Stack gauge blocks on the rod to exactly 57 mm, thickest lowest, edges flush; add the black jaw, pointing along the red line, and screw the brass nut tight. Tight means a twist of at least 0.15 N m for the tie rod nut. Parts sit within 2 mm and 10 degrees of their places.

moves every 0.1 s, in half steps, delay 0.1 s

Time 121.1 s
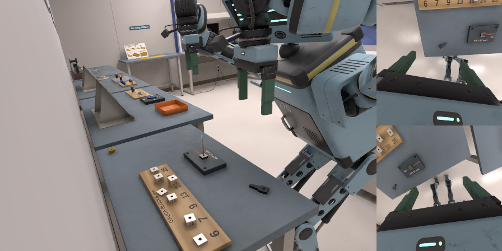C522 R500536474500600499482501598110e520517540 L532543377501600500482500598110e602505350

hold
B504498505
B514491519
B527484537
B539478552
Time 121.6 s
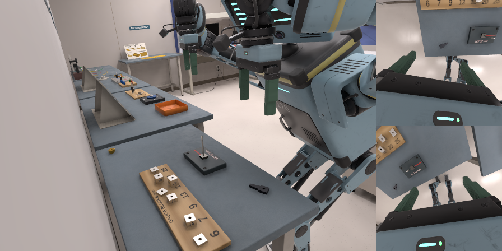C522 R496535469500600499477501597110e511517536 L533543374500600501476500597110e603505351

B547474560
B549473562
B545475559
B536479548
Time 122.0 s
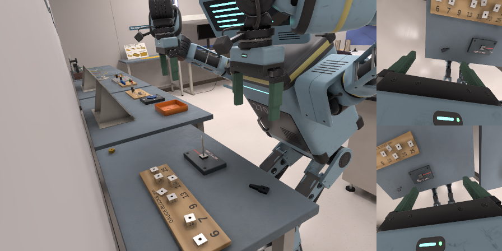C522 R476536453501600499460501592110e481517522 L530543366501600501459500591110e605505356

B524486533
B510494515
hold
hold
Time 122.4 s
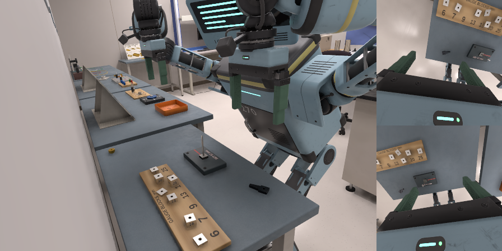C522 R471536446501600499454501589110e471517515 L531543363501600501454500589110e605505358

hold
hold
hold
hold
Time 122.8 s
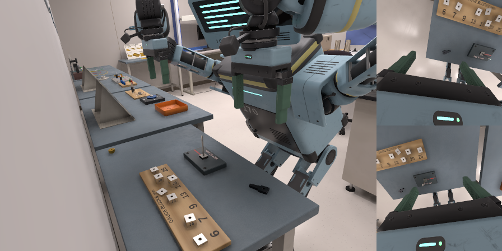C522 R472536447500600499454501589110e472517516 L531543363501600501454500589110e606505358

hold
R498500513e499492519
R495500533e499482540
R490500565e497478573
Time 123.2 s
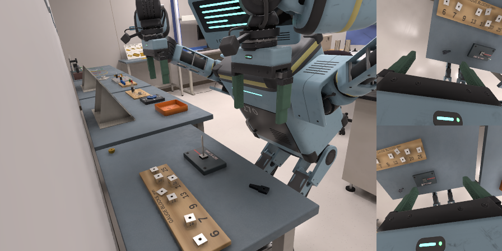C522 R471536449500600499454501589110e472516517 L531543363501600501454500589110e606505358

R486500592e492488594
R484498613e491502607
R483500621
R484500617503500499500
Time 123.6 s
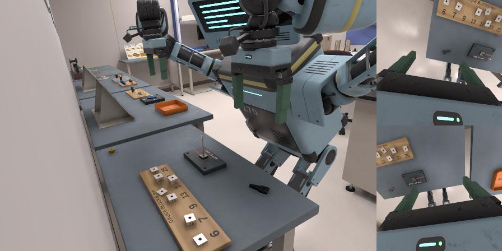C522 R468536473500600499454501589110e470515542 L531543363501600501454500589110e606505358

R485500601e504518587
R490498573e510506564
R494498544e511500541
R497500519
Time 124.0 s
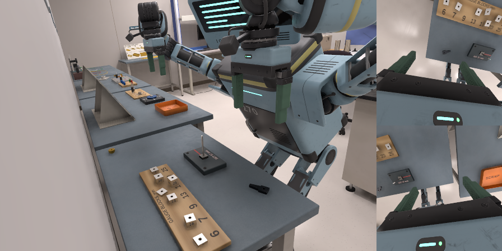C522 R465536489500600500454500589110e471517555 L531543364501600501454500589110e606505358

hold
hold
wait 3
L501498498500498500500
L503496495501496503500
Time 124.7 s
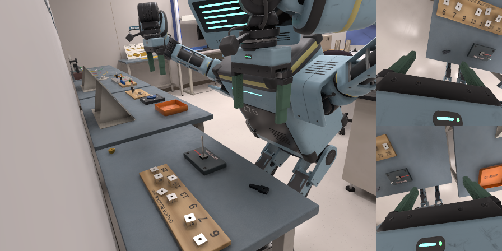C522 R465536490500600500454500589110e471517558 L531543363501600501454500589110e606505358

L507494493499496504500
L510492492499494504500e519500501
L511490491501492506500e522498503
L512490486502490508500e525500502
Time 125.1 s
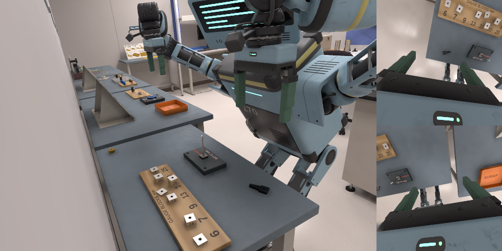C522 R465536490500600500454500589110e471517558 L533542362498600501450498587110e609506358

L513488485500490510500e528504502
L516486484500490510500e531506501
L518486483502488511500e533508501
L521484483504486512500e538510501
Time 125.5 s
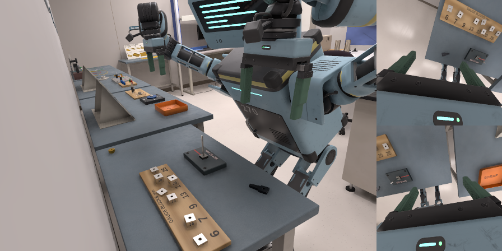C522 R465536490500600500454500589110e471517558 L535539359491600501445494583110e614506358

L522486481503484514500e539512502
L522486481504484515500e539516502
L523484480504484515500e540518501
L523484480506484516500e540522501
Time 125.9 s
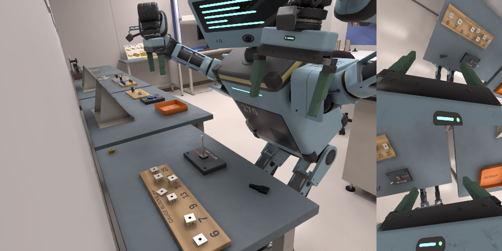C522 R465536490500600500454500589110e471517558 L541536355479598502436485575110e625510359

L522486481507484519500e539524500
L521488483508486520500e542530499
L521488483509486518500e539530500
L520490485511486519500e536536497
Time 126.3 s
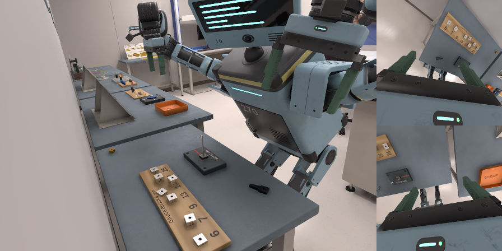C522 R465536490500600500454500589110e471517558 L545533351465594504431471566110e634517358

L516492487510486521500e534540496
L514492490510488521500e529540496
L510492492513490521500e525542495
L506492494514490522500e520546492
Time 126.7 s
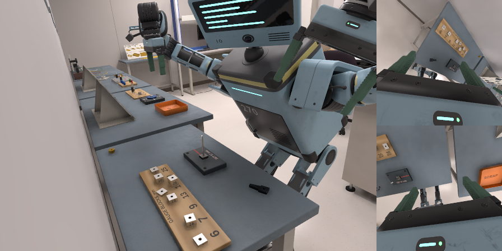C522 R465536490500600500454500589110e471517558 L549531348451587508431455556110e640526357

L502492497514492522500e514546490
L498490499514494522500e509546490
L493490503515496520500e503546488
L490488508515498520500e497546486
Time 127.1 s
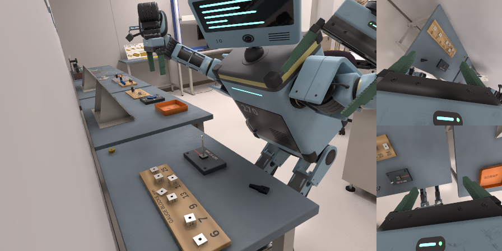C522 R465536490500600500454500589110e471517558 L549529348436576514436439547110e642536355

L485486512515500520500e493544486
L483484515515500520500e488542485
L479480520514502519500e482538483
L475476522512504518500e476534482
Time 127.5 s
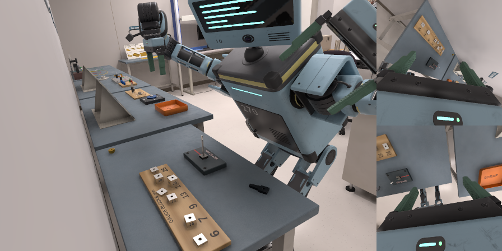C522 R465536490500600500454500589110e471517558 L545526351426564521447425539110e640545352

L472476527510506517500e471526483
L472474531510508517500e468522483
L471472536510510514500e462520484
Re500496500 L464482536509512508500e453512480
